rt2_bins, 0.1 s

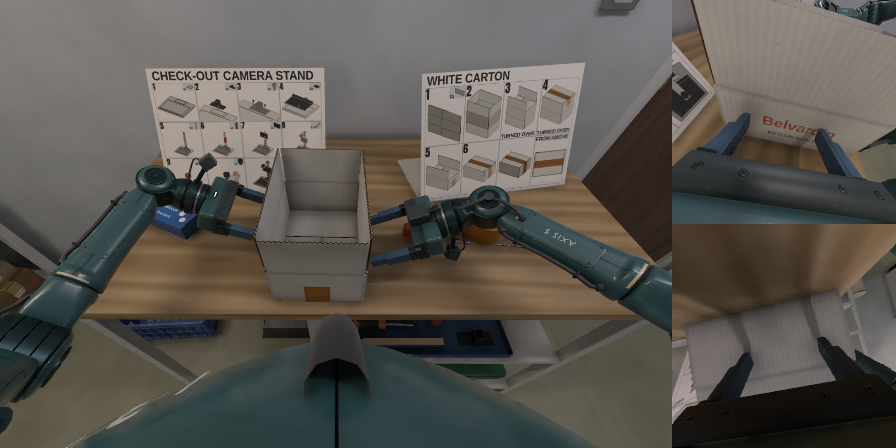R 454 -75 928, 0 91 -42, -100 0 0, 90. L 511 148 928, 0 -91 -42, -100 -1 0, 90. Base. Head 0 48. Camera 108 0 1358, 67 0 -74, 0 -100 0

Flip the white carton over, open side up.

0 126 127 127 128 128 128 47 131 129 128 128 128 128 46 128 128 128 128 128
